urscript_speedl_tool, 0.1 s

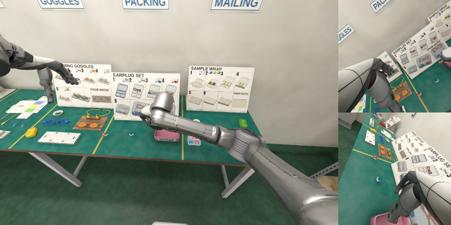R -106 530 466, 5 100 5, -77 1 64, 16, tips 16 28 122, 18 74 124, 7 47 80, -11 43 71. L -393 271 411, 0 100 0, -6 0 -100, 104, tips 9 10 133, 25 -112 135, 6 -113 135, -11 -113 131. Base. Head 3 43. Camera 627, 0 68 73, 100 0 0

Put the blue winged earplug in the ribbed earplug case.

speedl(in_tool([0.097, 0.170, 0.006, -0.01, 0.20, -0.68]), a=5) # right
rq_move(215) # right
set_thumb([0.000, 0.000, 0.000]) # right
set_index([0.000, 0.000, 0.000]) # right
set_middle([0.000, 0.000, 0.000]) # right
set_ring([0.000, 0.000, 0.000]) # right
speedl(in_tool([0.000, 0.000, 0.000, 0.00, 0.00, 0.00]), a=5) # left
rq_move(0) # left
set_thumb([0.000, 0.000, 0.000]) # left
set_index([0.000, 0.000, 0.000]) # left
set_middle([0.000, 0.000, 0.000]) # left
set_ring([0.000, 0.000, 0.000]) # left
set_base([0.000, 0.000, 0.00])
set_head([0.00, 0.00])
